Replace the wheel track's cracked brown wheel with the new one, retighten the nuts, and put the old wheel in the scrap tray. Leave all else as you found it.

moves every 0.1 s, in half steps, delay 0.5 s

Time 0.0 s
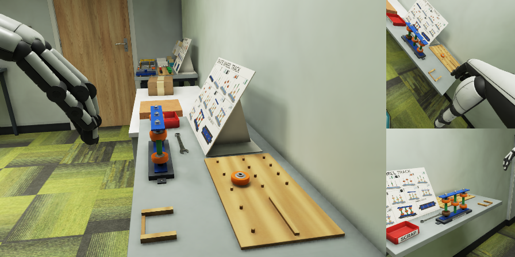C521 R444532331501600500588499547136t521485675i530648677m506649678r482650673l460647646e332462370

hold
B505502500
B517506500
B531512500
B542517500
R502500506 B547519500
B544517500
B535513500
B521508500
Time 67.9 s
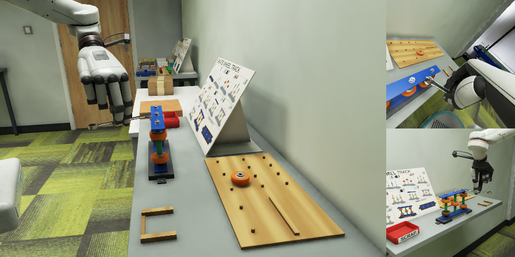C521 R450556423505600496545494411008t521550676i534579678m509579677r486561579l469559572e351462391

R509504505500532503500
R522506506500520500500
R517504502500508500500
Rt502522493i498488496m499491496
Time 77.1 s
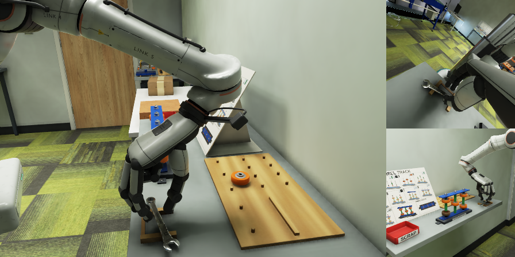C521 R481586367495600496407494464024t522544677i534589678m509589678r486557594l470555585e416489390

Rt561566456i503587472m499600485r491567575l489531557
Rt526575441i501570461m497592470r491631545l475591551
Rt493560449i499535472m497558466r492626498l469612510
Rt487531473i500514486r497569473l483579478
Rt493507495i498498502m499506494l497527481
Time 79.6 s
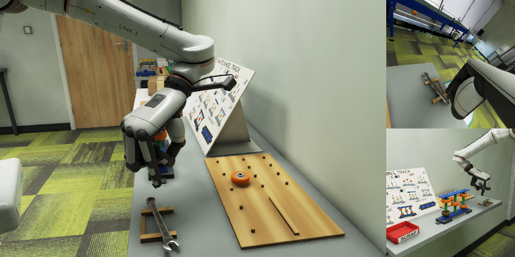C521 R480575378498599489434491426000t530563614i525568677m509562606r486557594l468555585e405480398

R491460553493436501500
R491460553493436501500
R491460553496434501500
R491460553496434501500
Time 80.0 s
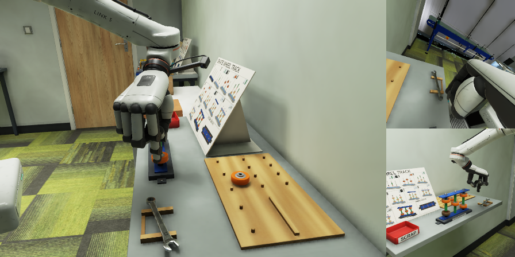C521 R479566390504599484479485404000t530563614i525568677m509562606r486557594l468555585e390471403

R490460549496436501500
R491462547496438501500
R493468543496446501500
R494476535497454500500
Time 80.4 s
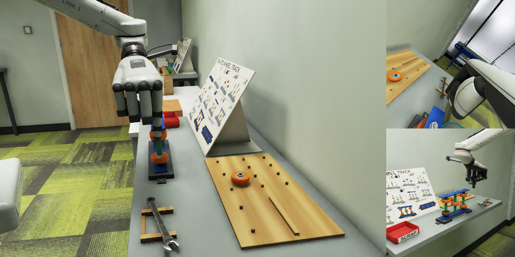C521 R477558402511598481529479407000t530563614i525568677m509562606r486557594l468555585e372465401

R497492522500468500500
R497512512502482499500
R499530506503492500500
R500538500503496500500
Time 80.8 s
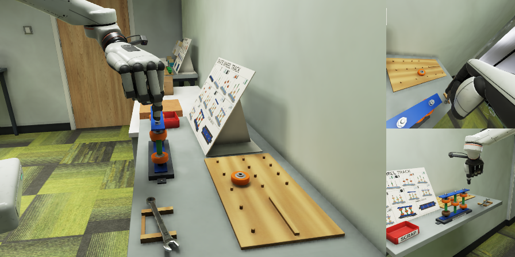C521 R476549414519597483569475432000t530563614i525568677m509562606r486557594l468555585e355462394

R500536497
R499528498
R499518498
hold
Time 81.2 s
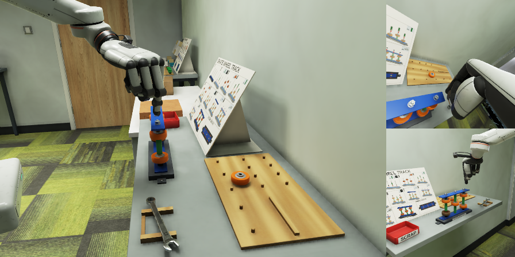C521 R475551419522597486582474449000t530563614i525568677m509562606r486557594l468555585e349462390

hold
hold
hold
R498500501
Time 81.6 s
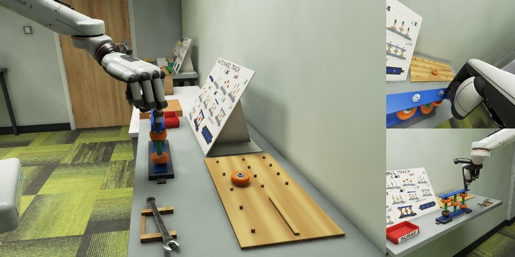C521 R475557419522597487582474449000t530563614i525568677m509562606r486557594l468555585e350462391

R495498509
R495498519
R501498524
R510498525
R509498534500500500500
R504500535
